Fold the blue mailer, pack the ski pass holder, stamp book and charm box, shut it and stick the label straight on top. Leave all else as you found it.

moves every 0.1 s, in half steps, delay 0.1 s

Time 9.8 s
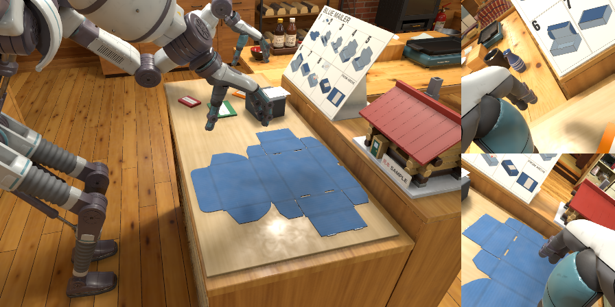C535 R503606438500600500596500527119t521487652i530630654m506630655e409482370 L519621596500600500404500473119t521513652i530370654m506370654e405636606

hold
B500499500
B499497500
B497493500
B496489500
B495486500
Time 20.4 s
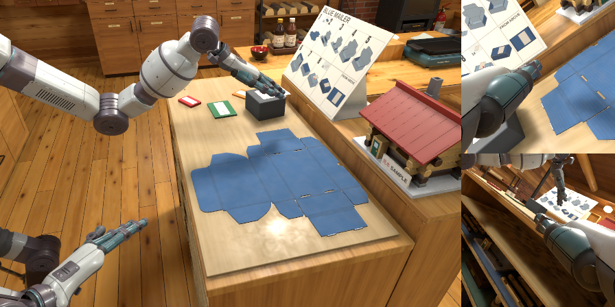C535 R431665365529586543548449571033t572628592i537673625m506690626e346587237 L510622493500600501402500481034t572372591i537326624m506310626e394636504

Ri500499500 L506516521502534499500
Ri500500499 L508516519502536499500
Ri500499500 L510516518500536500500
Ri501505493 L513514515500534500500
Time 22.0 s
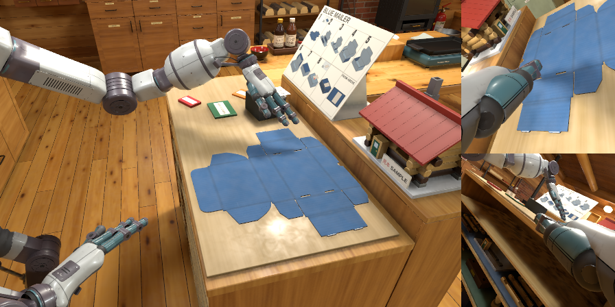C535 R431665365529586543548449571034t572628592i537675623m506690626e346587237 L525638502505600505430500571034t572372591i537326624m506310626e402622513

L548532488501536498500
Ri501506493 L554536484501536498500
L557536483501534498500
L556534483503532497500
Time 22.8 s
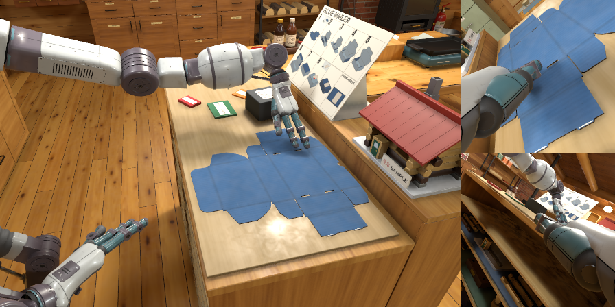C535 R431665365529586542548449571032t572628592i537672627m506690626e346587237 L545651496510599503469500595034t572372591i537326624m506310626e427595499

hold
hold
Ri500499500 L502504501
Ri500499500 L502506499
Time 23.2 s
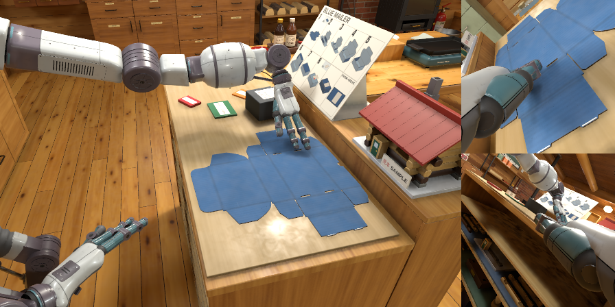C535 R431665365529586543548449571034t572628592i538675623m506690626e346587237 L546651496511599503471500596034t572372591i537326624m506310626e429593497

L502510499
Ri500506493 L500512500
L500514500
L499514498
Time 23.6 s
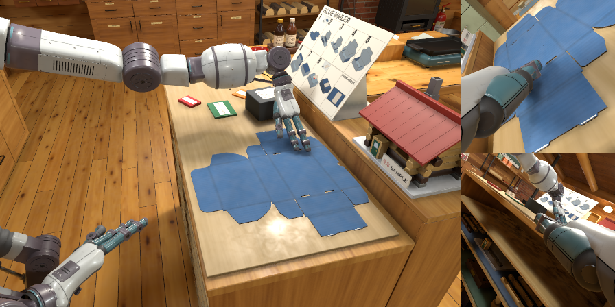C535 R431665365529586543548449571032t572628592i537672626m506690626e346587237 L546653496510599503471500596034t572372591i537326624m506310626e429593497

Ri500499500 L502512499i500497495m500499499
Ri500499500 L502512499i501497495m500501500
Li501497495
Ri501506493 L500508500i501497495
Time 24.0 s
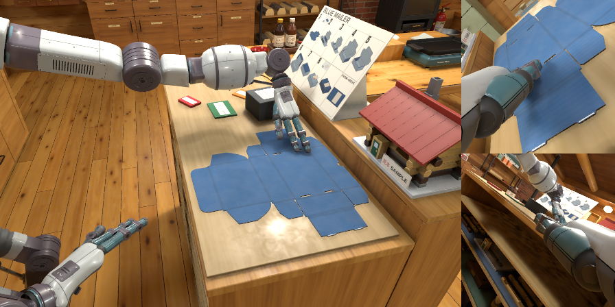C535 R431665365529586543548449571032t572628592i537671627m506690626e346587237 L546655496511599502471501596035t572372591i537325622m506310625e430592496

Li501497494
Li501497494m500502502
R500502500i500499500 Li501498494
R500506500i500499500 L491504498i501498494m500502503
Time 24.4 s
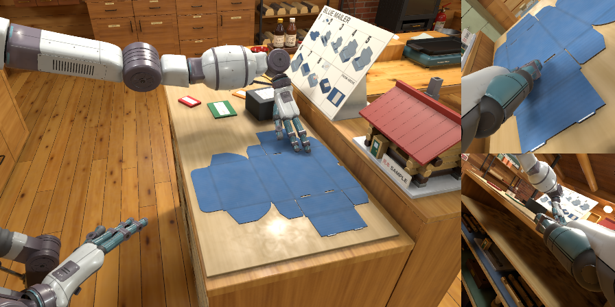C535 R431665365529586543548449571034t572628592i537675623m506690626e346587237 L546655496511599502471501596035t572372591i537323621m506310624e430592496

R502510499 L480504496m500501502
R501514498i501506493 L469506493i500500501m501501502
R501516498 L459506489i500499501m502503503
R501518498 L452506487i500500503m503503504
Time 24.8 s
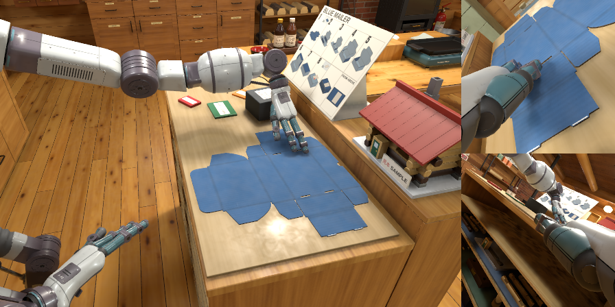C535 R431667365529586543548449571033t572628592i537673625m506690626e346588237 L542655495511599503470501595037t572372591i538321616m504309624e422604500

R502518499i500499500 L452506485i500501502
R502520499i500499500 L452506485m503503505
R500522500 L454506487m503504505
R501522498i501506493 L454506487m504504505
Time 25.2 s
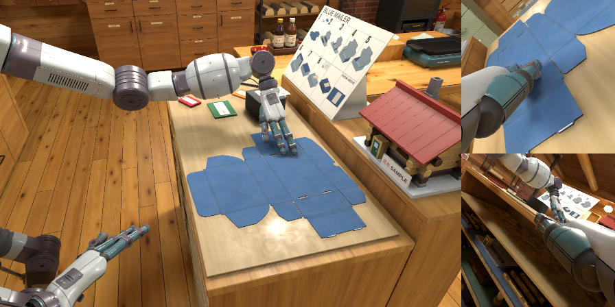C535 R431670365529586543548449571032t572628592i537671627m506690626e346590238 L534655492512599503470501595036t572372591i538322619m505309624e415614504

R501522498 L457506488m504505505
R502520499 L455506489
R502518499 L455506489m504504504
R499518498i500499500 L455508489
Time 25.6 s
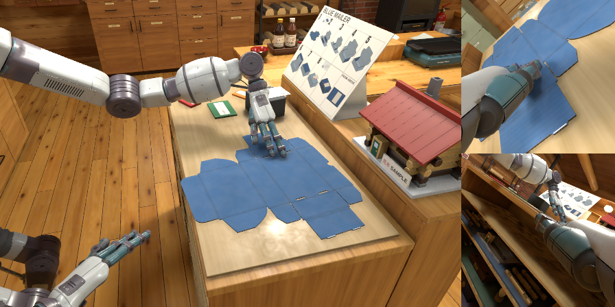C535 R432675364529586543548449571034t572628592i538675623m506690626e346593239 L525655490512599502470501595036t572372591i538322619m505310625e407622507

R498516501 L457508488
R498514501 L464508490
R499512498i500506493 L475508493
L486508496
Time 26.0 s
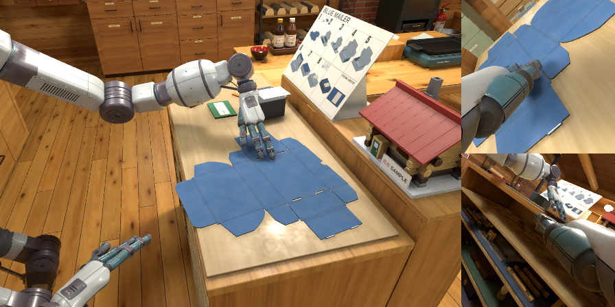C535 R431678364529586543548449571032t572628592i537671628m506690626e346595239 L516655488512599502470501595036t572372591i538322619m506310625e399628509

R500504500 Lm504505505
Ri500499500
Ri500499500
Ri501504495
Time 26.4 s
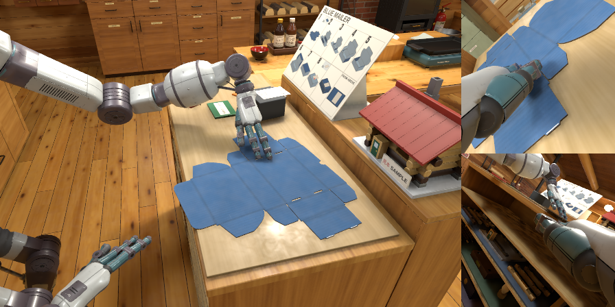C535 R431679364529586543548449571034t572628592i537674624m506690626e345595240 L515655487512599502470502595036t572372591i538322619m506310624e398629509

Rt502499501i500496502m500496504 Lm504505506
Rt505496502i498470513m500474517 Lm504506507
Rt509493504i496441511m500442521
Rt506493505i497437497m500432508
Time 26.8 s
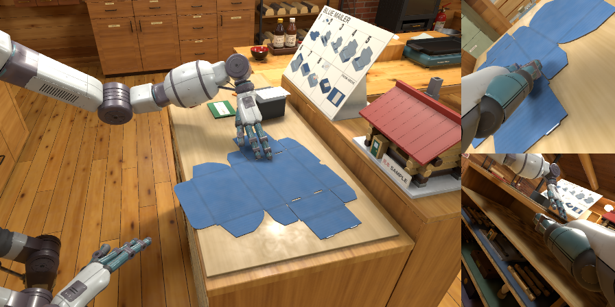C535 R431679364529586543548449571017t575626593i535654639m506674638e345595239 L515655487511599502470502595036t572372591i538322619m506310625e398629509

Rt507493504m500446495
Ri500485493m500472491
Ri500496498m500488495
Rt501499501 Lm503506507
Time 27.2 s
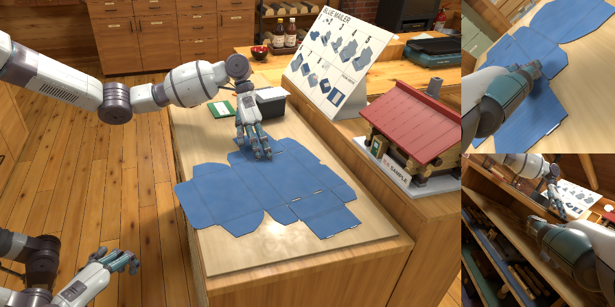C535 R431679364529586543548449571000t582619597i533602631m506610639e345595239 L515655487512599501470502595036t572372591i538322619m506310625e398629509

R502496499
R513480500
R526462503
R543440506
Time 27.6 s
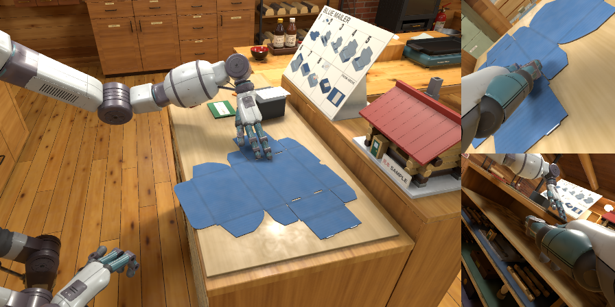C535 R433676364529586543548449571000t583618598i533601630m506605637e348593238 L515655487512599501470502595036t572372591i538322619m506310626e398629509

R557426508
R570420512
R578422516
R579430520
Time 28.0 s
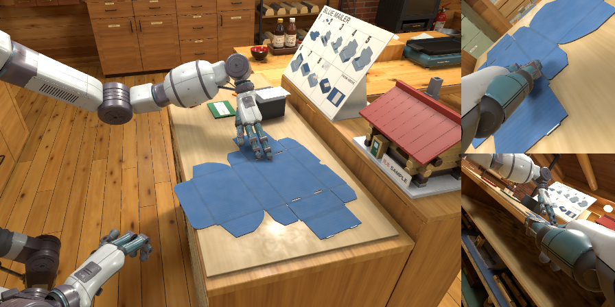C535 R443663366528586543548449571000t583618598i533601630m506605637e358587236 L515655487512599501470502595036t572372591i538322619m506310626e398629509

R575440521499502498500
R563454521498504501500
R551464522496506501500
R543470525496508501500
